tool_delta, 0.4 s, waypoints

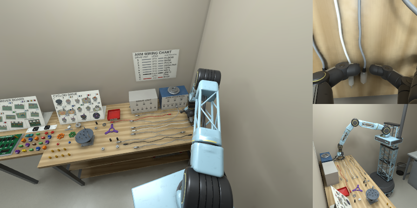R 332 1069 840, 8 100 5, -9 -5 100, 17, tips 0 -21 158, 30 123 159, 0 19 160, -30 125 157. Base. Camera 1075, 0 71 70, 100 0 0

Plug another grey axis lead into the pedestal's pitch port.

R500500501500500500488t500505500i500503498m500492500r500500500 B500500500
